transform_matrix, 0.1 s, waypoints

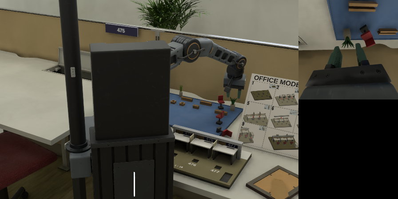R 409 -569 95, 24 -13 -96, 47 88 0, 40. Base. Camera -1267 136 812, 91 -16 -39, -17 -99 0
matrix: -0.849 0.470 0.242 0.409 0.452 0.883 -0.129 -0.569 -0.274 0.000 -0.962 0.095; gripper: 0.040
base: 0.000 0.000 0.000

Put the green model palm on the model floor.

matrix: -0.851 0.465 0.245 0.408 0.447 0.885 -0.128 -0.571 -0.276 0.001 -0.961 0.087
